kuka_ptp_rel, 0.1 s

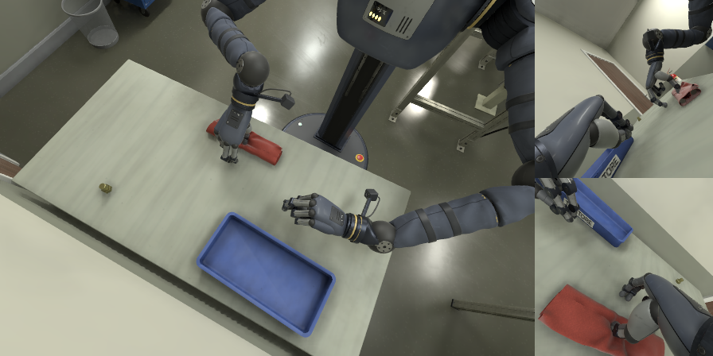R joints 35 43 -46 121 27 -84 51, 505 -173 898, 1 1 -100, 100 7 1, 47, tips 15 16 124, 24 78 126, 6 78 125, -10 40 66, -21 39 60. L joints 69 39 -103 78 -150 -43 -147, 577 27 932, 30 -77 -56, -4 57 -82, 0, tips 15 -43 125, 24 -50 125, 6 -49 125, -10 -41 62, -22 -40 56. Torso joints 707. Camera 756 48 1536, -33 -16 -93, -54 84 5

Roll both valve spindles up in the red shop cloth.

R: GRIP(44.7)
